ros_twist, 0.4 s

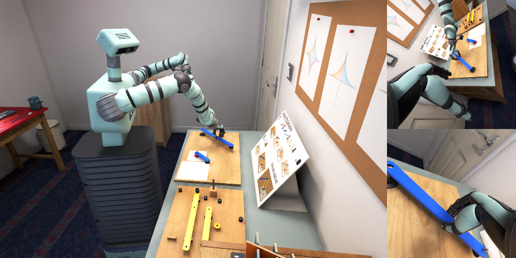R 556 48 60, -1 5 -100, 85 53 2, 18, tips 13 24 105, 18 54 105, 4 55 105. L 420 370 273, 0 0 -100, -50 87 0, 81, tips 13 10 103, 18 -89 104, 3 -90 105. Base. Camera 348 -1105 734, 5 88 -46, 100 -8 -5

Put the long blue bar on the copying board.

right_twist: {linear: {x: -0.004, y: -0.007, z: 0.000}, angular: {x: 0.00, y: 0.00, z: 0.00}}
right_gripper: {position: 0.003}
right_thumb: {thumb_x: 0.000, thumb_y: 0.000, thumb_z: 0.000}
right_index: {index_x: 0.000, index_y: 0.000, index_z: 0.000}
right_middle: {middle_x: 0.000, middle_y: 0.000, middle_z: 0.000}
left_twist: {linear: {x: 0.000, y: 0.000, z: 0.000}, angular: {x: 0.00, y: 0.00, z: 0.00}}
left_gripper: {position: 0.081}
left_thumb: {thumb_x: 0.000, thumb_y: 0.000, thumb_z: 0.000}
left_index: {index_x: 0.000, index_y: 0.000, index_z: 0.000}
left_middle: {middle_x: 0.000, middle_y: 0.000, middle_z: 0.000}
cmd_vel: {linear: {x: 0.000, y: 0.000}, angular: {z: 0.000}}
